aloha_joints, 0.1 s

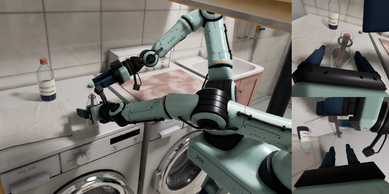R joints -29 -29 -71 135 146 15 163, 314 -490 187, 87 -24 -42, 27 96 0, 36. L joints -46 83 12 55 83 16 57, 336 -505 74, 8 -92 -38, -100 -9 0, 94. Torso joints 340. Camera 660 251 582, -55 -69 -48, -81 58 9
[-0.805, 1.452, 0.215, 0.963, 1.449, 0.275, 1.002, 1.00, -0.502, -0.511, -1.233, 2.352, 2.545, 0.263, 2.845, 0.38, 0.340]

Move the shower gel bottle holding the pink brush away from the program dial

[-0.702, 1.352, 0.334, 1.162, 1.623, 0.219, 0.706, 1.00, -0.308, -0.604, -0.985, 2.355, 2.564, 0.109, 2.859, 0.38, 0.340]
